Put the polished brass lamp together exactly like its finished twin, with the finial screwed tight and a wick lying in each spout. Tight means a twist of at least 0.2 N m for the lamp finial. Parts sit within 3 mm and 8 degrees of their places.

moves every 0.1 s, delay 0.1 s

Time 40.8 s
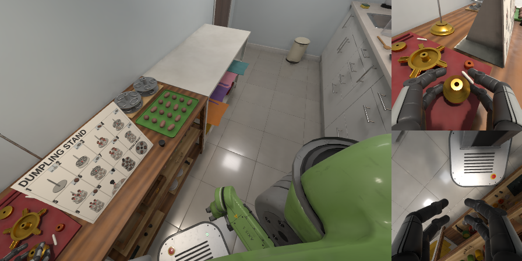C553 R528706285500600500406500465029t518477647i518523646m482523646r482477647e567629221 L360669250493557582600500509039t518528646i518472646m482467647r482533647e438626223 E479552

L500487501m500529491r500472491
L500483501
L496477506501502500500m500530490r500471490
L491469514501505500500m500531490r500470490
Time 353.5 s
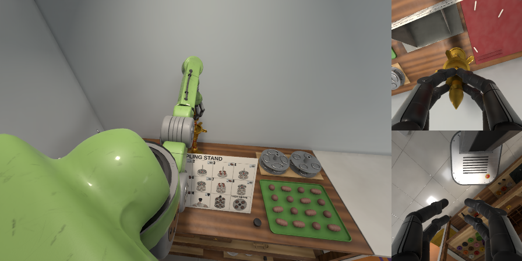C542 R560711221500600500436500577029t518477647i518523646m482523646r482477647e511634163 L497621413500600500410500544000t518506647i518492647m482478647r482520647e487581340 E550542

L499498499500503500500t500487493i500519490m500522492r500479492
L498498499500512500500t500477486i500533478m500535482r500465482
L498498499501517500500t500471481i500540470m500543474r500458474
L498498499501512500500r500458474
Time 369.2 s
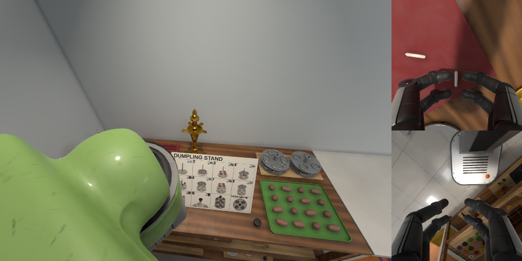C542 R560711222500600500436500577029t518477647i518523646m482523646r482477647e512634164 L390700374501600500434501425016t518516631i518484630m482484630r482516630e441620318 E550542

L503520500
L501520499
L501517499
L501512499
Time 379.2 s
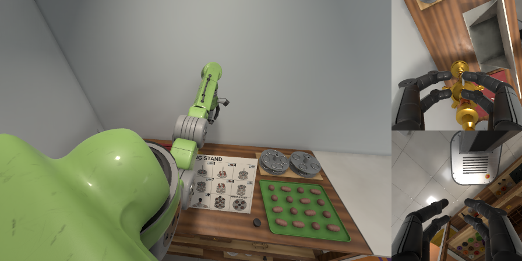C542 R559712222500600500436500577029t518477647i518523646m482523646r482477647e511635163 L522624413506600496450500413016t518516631i518484631m482484631r482516631e497583342 E550542

Re500502499 L485446525496493492500e487451529
Re500501500 L464457525498484493500e475461522
L447474521499477494500e467478513
L438491516500472496500e463499505
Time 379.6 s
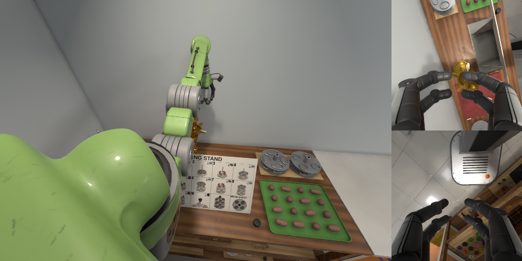C542 R559711221500600500436500577029t518477647i518523646m482523646r482477647e511635163 L513604423517598492463499407016t518516631i518484631m482484631r482516631e492562353 E550542

Re500501500 L436507510501471498500e465519500
Re500501501 L438518504501472500500e468528495
Re501499501 L441524499500474502500e471530492
L442530496500476502500e473529489
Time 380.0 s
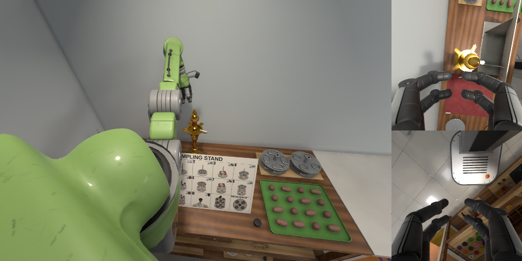C542 R560711221500600500436500577029t518477647i518523646m482523646r482477647e512635163 L487608428521598501503500400016t518516631i518484631m482484631r482516631e478566354 E550542

Re501496500 L444533493500477503500
L446536489500479503500
L449538487499480503500e479535486
Re501501498 L451543485498482503500e481538487
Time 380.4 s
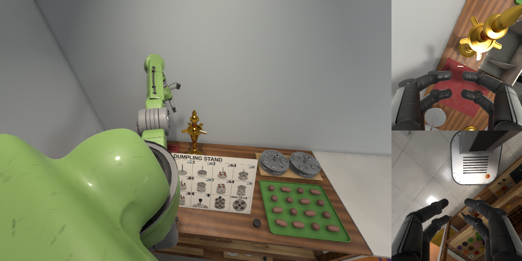C542 R560712221500600500436500577029t518477647i518523646m482523646r482477647e511635163 L464624426517598506535500406016t518516631i518484631m482484631r482516631e467580349 E550542

L453543484499484503500
L456544481499485503500
L459548478498486504500
L462548477498488504500
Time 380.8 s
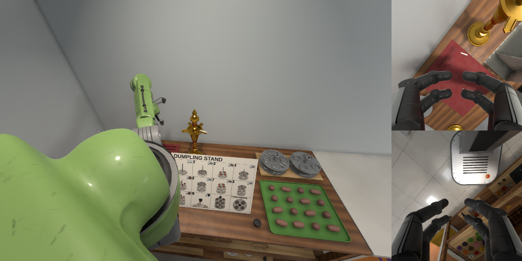C542 R560712221500600500436500577029t518477647i518523646m482523646r482477647e512635163 L444642419511599507556500417016t518516631i518484631m482484631r482516631e459595343 E550542

L465549476498490503500
L467550474498492503500
L470551472498494504500e493533481
Re501500499 L473552470498495503500e495535481
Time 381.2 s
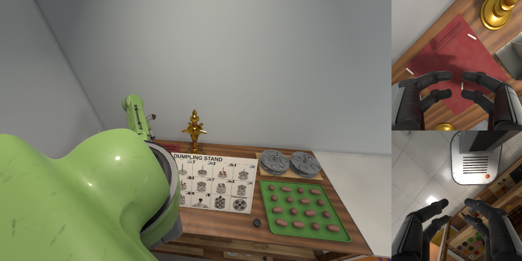C542 R560712221500600500436500577029t518477647i518523646m482523646r482477647e512635163 L429663409506600505567500426016t518516631i518484631m482484631r482516631e455607336 E550542

L477552469498497503500
L480552468498499503500
L485550468498502503500
L490543471498503503500
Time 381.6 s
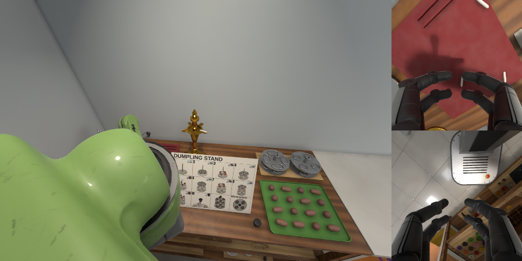C542 R560711221500600500436500577029t518477647i518523646m482523646r482477647e512635163 L419686396503600502570499428016t518516631i518484631m482484631r482516631e453620327 E550542

L494534477499503502500
L498525483500503501500
L499515490500502501500
L500506496
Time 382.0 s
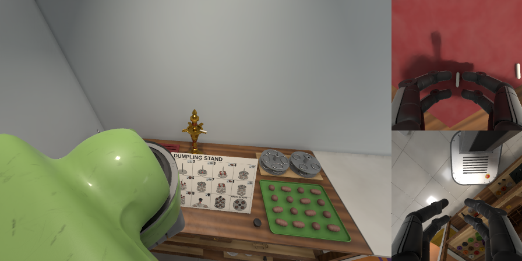C542 R560711222500600500436500577029t518477647i518523646m482523646r482477647e512635164 L417699388501600500566500425016t518516631i518484631m482484631r482516631e454628321 E550542

hold
hold
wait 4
L501499500
hold
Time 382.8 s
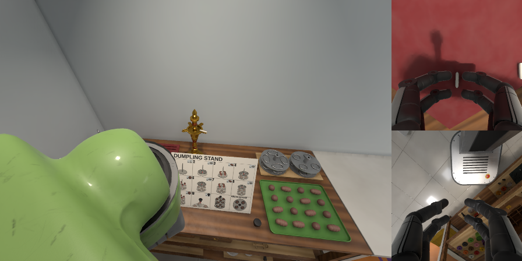C542 R560711222500600500436500577029t518477647i518523646m482523646r482477647e512635163 L417700387500600500566500425016t518516631i518484631m482484631r482516631e454629320 E550542

hold
L501499499
L501500499
L501507498
L500515498500501500500
L500520498
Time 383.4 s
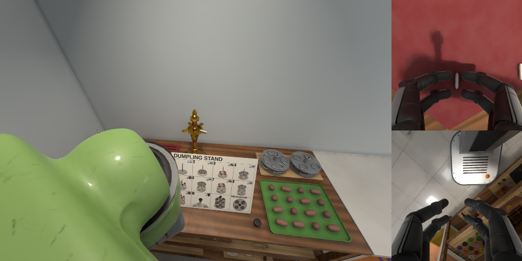C542 R560711222500600500436500577029t518477647i518523646m482523646r482477647e512635163 L417701387500600500566500425016t518516631i518484631m482484631r482516631e454629320 E550542

L500520500
L501518499
L501512499
L501506499
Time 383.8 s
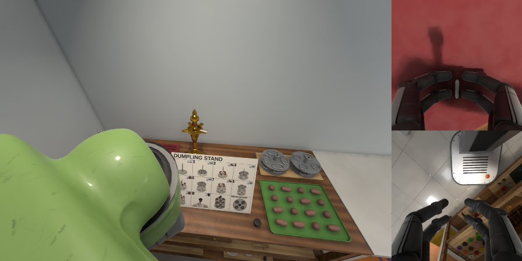C542 R560711221500600500436500577029t518477647i518523646m482523646r482477647e512635163 L417710387500600500566500425016t518516631i518484631m482484631r482516631e453629322 E550542

hold
hold
hold
Lt500498500i500503500m500503500r500497500
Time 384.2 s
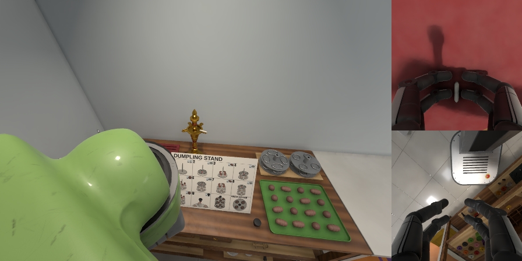C542 R560711222500600500436500577029t518477647i518523646m482523646r482477647e512635164 L417711387500600500566500424015t518516631i518484630m482484630r482516630e453629322 E550542

Lt500496500i500505500m500505500r500495500
Lt500496500
Lt500496500i500505500m500505500r500495500
Lt500497500i500505500m500505500r500495500
Lt500497500i500505500m500505500r500495500
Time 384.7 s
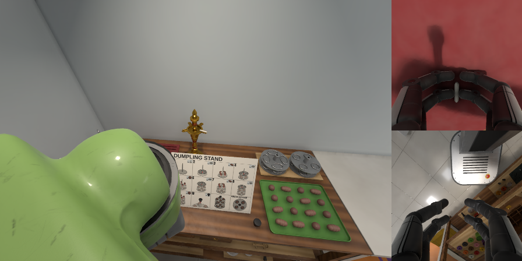C542 R560711222500600500436500577029t518477647i518523646m482523646r482477647e512635164 L417711387500600500566500425006t518512630i518489630m482489630r482511630e453629322 E550542

Lt500496500i500505500m500499500r500501500
Lt500496500i500504500m500499500r500501500
Lt500496500
Lt500500499i500502499m500503499r500497499
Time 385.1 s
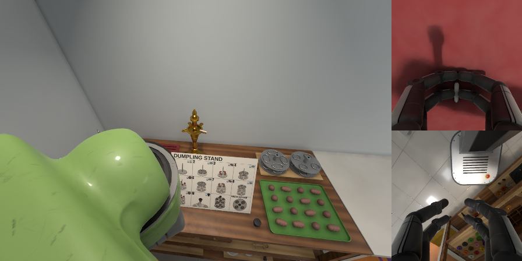C542 R560711222500600500436500577029t518477647i518523646m482523646r482477647e512635164 L417711387500600500566500425000t518508631i518494631m482490631r482510631e453629322 E550542

Lt500499498i500505497m500506497r500494497
L500497499
L500493499t500497498i500505497m500506497r500494497
L500489499
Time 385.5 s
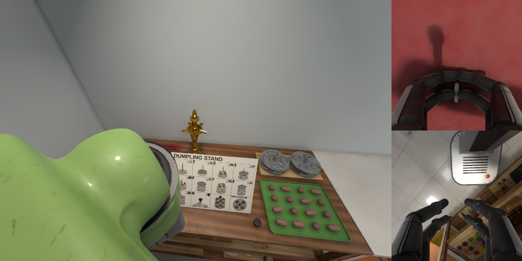C542 R560711222500600500436500577029t518477647i518523646m482523646r482477647e512635163 L417711387500600500566500424000t518508630i518495630m482491630r482509630e453629322 E550542

L501488499r500495498
L502486500500499500500
L505482502500498500500
L511474507500493500500
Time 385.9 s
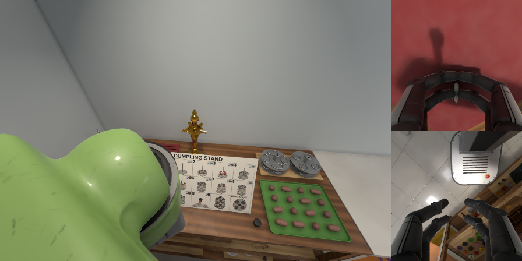C542 R560711222500600500436500577029t518477647i518523646m482523646r482477647e512635163 L417706387500600500566500425000t518507630i518495630m482491630r482509630e454629321 E550542

L518466513501488499500
L524458519501482498500
L526451522501476498500
L526447525502473499500
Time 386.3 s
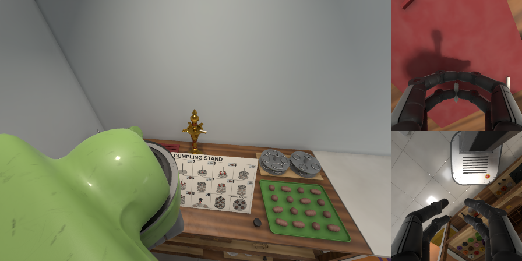C542 R560711221500600500436500577029t518477647i518523646m482523646r482477647e512635163 L424693392501600502577501437000t518507630i518495630m482491630r482509630e457626322 E550542

L525446525501471499500e507478517
Re500502500 L526444526501470499500e507473520
L527446526501470499500
L530448526501471499500
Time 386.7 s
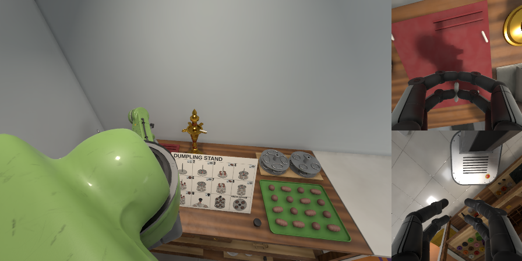C542 R560711221500600500436500577029t518477647i518523646m482523646r482477647e512635163 L434670403500600504596501473000t518507630i518495630m482491630r482509630e460617328 E550542

L533450526500471499500
L538454526499472499500
L542458526499474500500
L547465526499477500500
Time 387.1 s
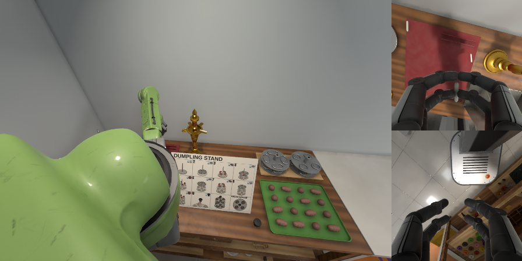C542 R560711221500600500436500577029t518477647i518523646m482523646r482477647e512635163 L448650414499600505599500515000t518507630i518495630m482491630r482509630e465601337 E550542

L552472525499480499500e523467524
L556480523499484499500e525472523
L557487521499488499500e526477521
Re501498499 L552494517499492499500e524485519
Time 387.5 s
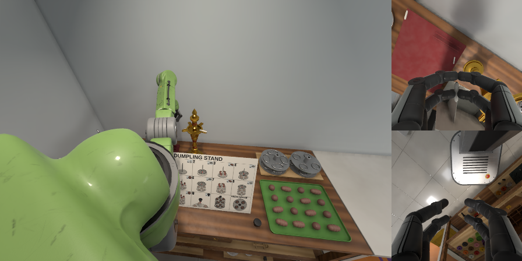C542 R560711221500600500436500577029t518477647i518523646m482523646r482477647e511635163 L469638425498600502590501543000t518507630i518495630m482491630r482509630e475586348 E550542

L544499513e521490515
L532502508500499499500
L521504504
L510502501
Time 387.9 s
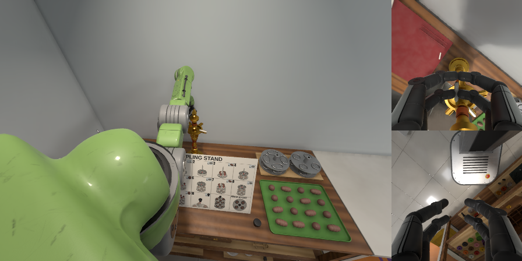C542 R559711221500600500436500577029t518477647i518523646m482523646r482477647e511635163 L488638431499600499587501549000t518507630i518495630m482491630r482509630e483580354 E550542

L503500499501500499500
hold
hold
hold
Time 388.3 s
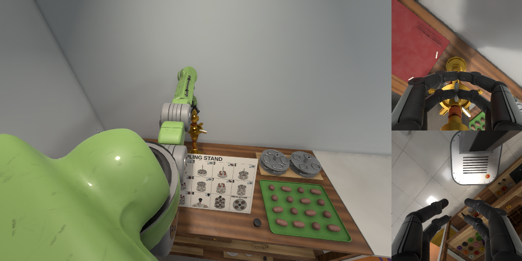C542 R560711221500600500436500577029t518477647i518523646m482523646r482477647e511635163 L491638432500600500587500550000t518507630i518495630m482491630r482509630e485579355 E550542

hold
hold
L499499498
hold
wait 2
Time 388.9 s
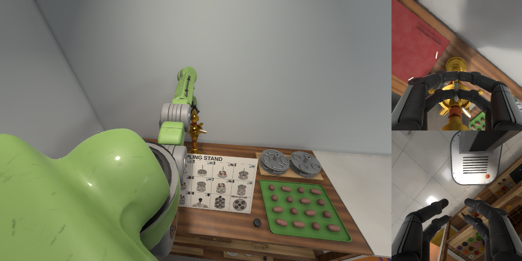C542 R560711221500600500436500577029t518477647i518523646m482523646r482477647e511635163 L491638432500600500587500550000t518507630i518495630m482491630r482509630e485579355 E550542

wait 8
L499504497500499500500
L498509497500497500500
L498513497
L499512498
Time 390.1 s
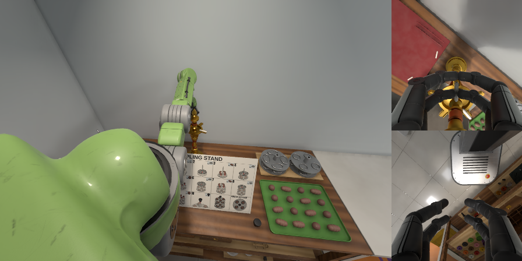C542 R560711221500600500436500577029t518477647i518523646m482523646r482477647e511635163 L490641432500600500586500551000t518507630i518495630m482491630r482509630e484581355 E550542

L499511498
L500508499
L500504499
hold
